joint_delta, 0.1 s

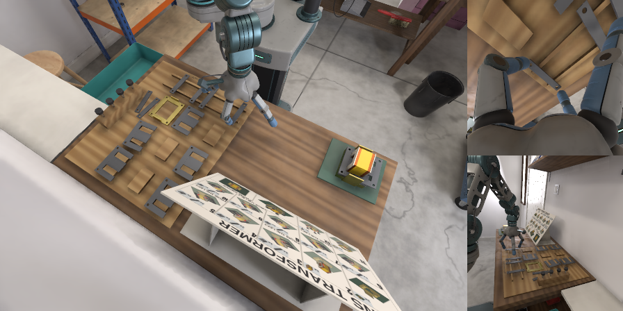R joints 51 -101 22 120 0 38 -129, 380 130 45, 0 0 -100, -100 1 0, 83, tips 0 -51 157, 124 0 138, 0 51 157, -124 0 138. Torso joints 589. Base. Camera 758 335 617, -37 -21 -91, -51 86 1

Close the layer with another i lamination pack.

R499502514502500482499499t500499500i499500500m500500500r500500500 B500500500
